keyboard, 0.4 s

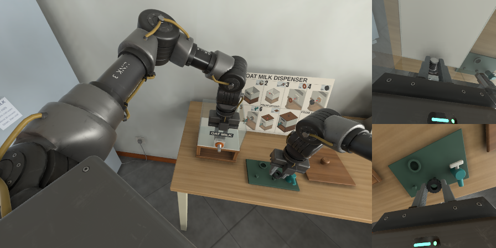R 367 597 317, 0 100 3, 95 1 -32, 34. L 141 516 437, -1 100 -7, 99 0 -16, 21. Base. Camera 654, 0 71 71, 100 0 0

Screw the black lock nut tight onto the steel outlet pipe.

R> a33 r17 s1 i13 q6 j1 x10 L> x21
